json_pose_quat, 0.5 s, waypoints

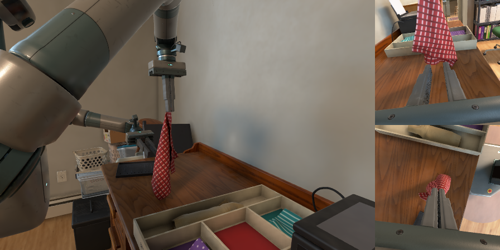R 515 113 338, 0 -14 -99, -100 0 0, 2. L 508 272 130, 4 -96 -27, -100 -4 0, 24. Base. Camera 158 -584 423, 52 84 -18, 85 -52 2
{"right": {"position": [0.515, 0.113, 0.338], "rotation": [0.050, 0.704, -0.706, 0.049], "gripper": 0.002}, "left": {"position": [0.508, 0.272, 0.130], "rotation": [0.420, 0.572, -0.553, 0.437], "gripper": 0.024}, "base": [0.000, 0.000, 0.000]}

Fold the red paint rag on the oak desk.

{"right": {"gripper": 0.000}, "left": {"position": [0.508, 0.272, 0.131]}}
